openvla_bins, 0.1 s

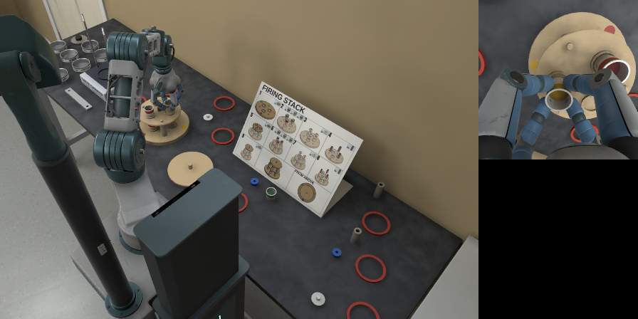R -271 -213 1563, -1 66 75, -58 -61 53, 28, tips 0 -21 157, 22 0 158, 0 26 158, -25 0 158. Base. Camera 1907, 0 -67 -74

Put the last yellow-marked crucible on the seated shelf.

128 130 130 128 128 128 20 128 128 128 128 128 128 128 128 128 128 128 128 128 128 128
